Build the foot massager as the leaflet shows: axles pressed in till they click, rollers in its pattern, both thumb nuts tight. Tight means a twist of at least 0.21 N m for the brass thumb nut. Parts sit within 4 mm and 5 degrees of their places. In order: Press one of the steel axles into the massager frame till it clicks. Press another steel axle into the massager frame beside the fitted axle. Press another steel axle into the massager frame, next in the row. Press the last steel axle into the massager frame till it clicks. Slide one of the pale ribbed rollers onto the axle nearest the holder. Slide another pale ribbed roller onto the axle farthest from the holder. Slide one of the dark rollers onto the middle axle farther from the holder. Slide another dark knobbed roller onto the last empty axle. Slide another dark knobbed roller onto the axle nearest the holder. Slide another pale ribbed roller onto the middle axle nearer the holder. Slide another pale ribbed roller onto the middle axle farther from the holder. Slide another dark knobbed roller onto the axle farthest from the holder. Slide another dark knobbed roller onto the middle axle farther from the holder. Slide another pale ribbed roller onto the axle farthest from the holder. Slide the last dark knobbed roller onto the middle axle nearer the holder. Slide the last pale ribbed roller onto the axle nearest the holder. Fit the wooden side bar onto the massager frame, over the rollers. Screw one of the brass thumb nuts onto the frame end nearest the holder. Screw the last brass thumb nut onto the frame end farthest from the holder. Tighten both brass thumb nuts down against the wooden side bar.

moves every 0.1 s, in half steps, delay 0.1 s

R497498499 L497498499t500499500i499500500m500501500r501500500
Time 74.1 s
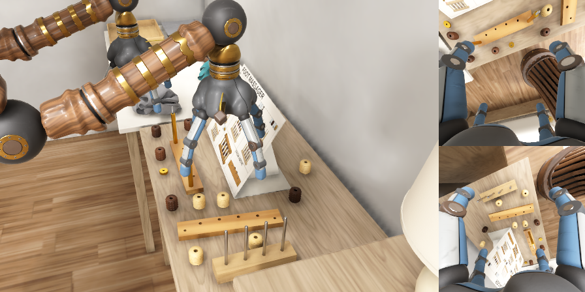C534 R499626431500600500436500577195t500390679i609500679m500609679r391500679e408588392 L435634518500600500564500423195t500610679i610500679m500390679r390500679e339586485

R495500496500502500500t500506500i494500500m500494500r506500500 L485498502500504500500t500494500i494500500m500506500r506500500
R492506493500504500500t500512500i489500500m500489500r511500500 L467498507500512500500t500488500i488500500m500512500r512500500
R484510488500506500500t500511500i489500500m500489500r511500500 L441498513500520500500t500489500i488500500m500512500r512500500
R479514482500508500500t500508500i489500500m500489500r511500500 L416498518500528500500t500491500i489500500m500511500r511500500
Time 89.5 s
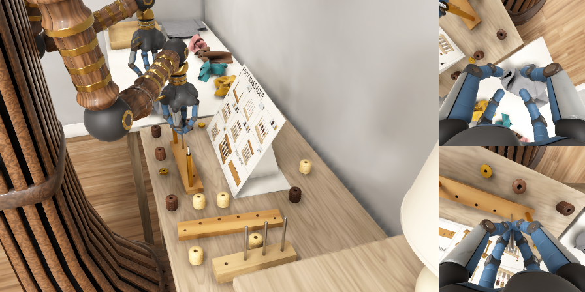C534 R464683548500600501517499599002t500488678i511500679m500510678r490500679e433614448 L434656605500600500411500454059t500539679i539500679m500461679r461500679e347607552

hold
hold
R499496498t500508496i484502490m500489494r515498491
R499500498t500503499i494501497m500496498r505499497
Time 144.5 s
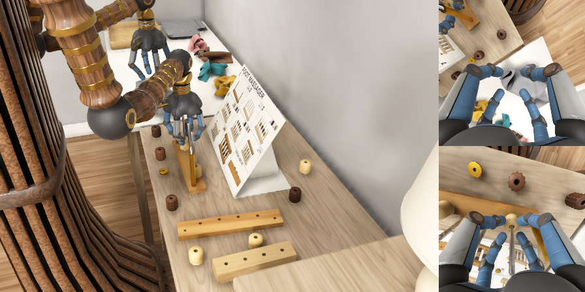C534 R466689549500600501530499595047t500465678i533500678m500532679r467499678e434614449 L434656605500600500411500454059t500539679i539500679m500461679r461500679e347607552

R493416495t500496501i507500501
R487406493t500499500
R479406491
R470420487
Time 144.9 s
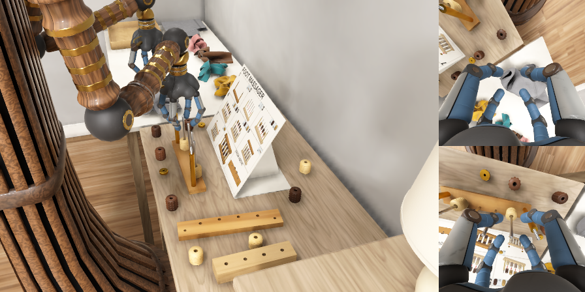C534 R463670548500600501530499595059t500461679i539500679m500539679r461500678e432614448 L434656605500600500411500454059t500539679i539500679m500461679r461500679e347607552

R461438483497502499500
R451464479497504499500
R445490476
R445518476498502501500
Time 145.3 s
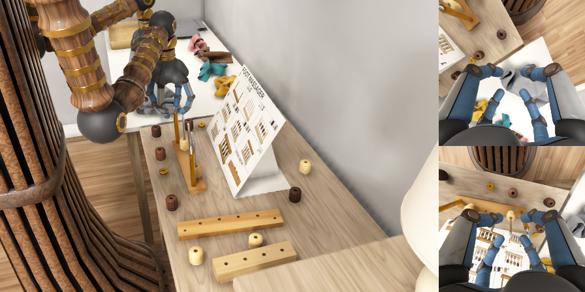C534 R455661544501600501531499595059t500461679i539500679m500539679r461500678e429615447 L434656605500600500411500454059t500539679i539500679m500461679r461500679e347607552

R451542479
R462568485500502500500
R473586488
R482590489
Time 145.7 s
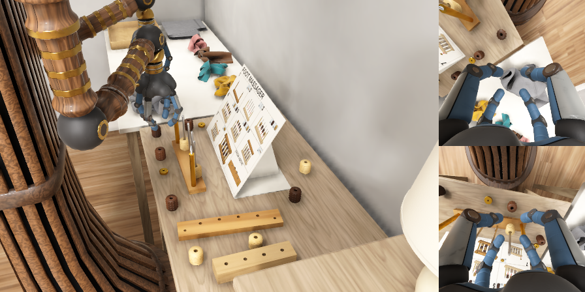C534 R445675541500600500533500594059t500461679i539500679m500540679r461500678e418616441 L433656605500600500411500454059t500539679i539500679m500461679r461500679e347607552

R492584493
R495566496
R498544497
R499522498
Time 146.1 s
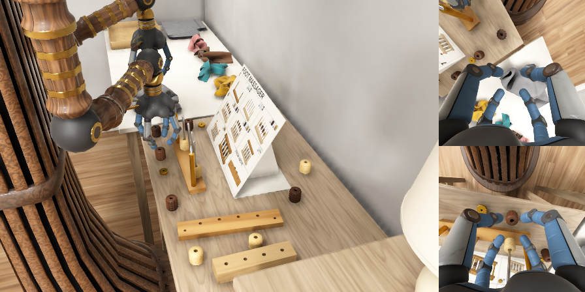C534 R444690540500600499533500594059t500461679i539500679m500540679r461500678e416616440 L434656605500600500411500454059t500539679i539500679m500461679r461500679e347607552

R499508498
hold
hold
hold
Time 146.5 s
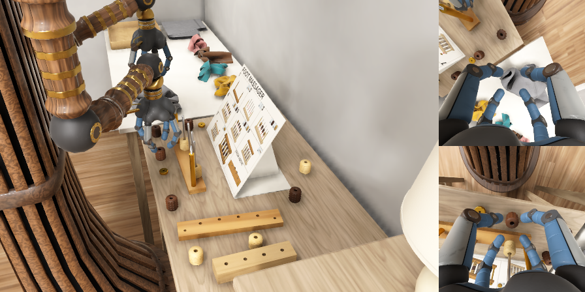C534 R444692540500600500533500594059t500461679i539500679m500540679r461500678e416616440 L434656605500600500411500454059t500539679i539500679m500461679r461500679e347607552

R497508499500502500500t500504500i495500500m500496500r504500500
R496518497
R496526497t500504500i495500500m500496500
R498530497t500504500i495500500m500495500r504500500
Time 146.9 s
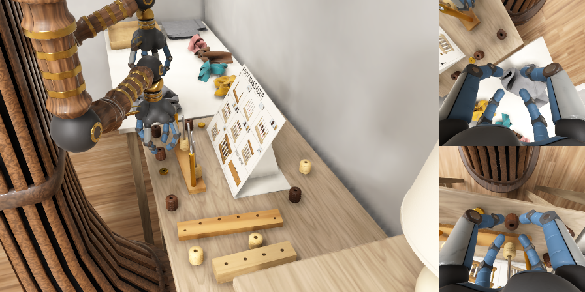C534 R443694540500600500534500594053t500464679i535500679m500536679r464500678e416616440 L434656605500600500411500454059t500539679i539500679m500461679r461500679e347607552

R499526498t500504500i495500500r504500500
R499520498t500504500i495500500m500495500r504500500
R499512498t500504500i495500500m500495500r504500500
R498506497t500504500i495500500m500495500r504500500
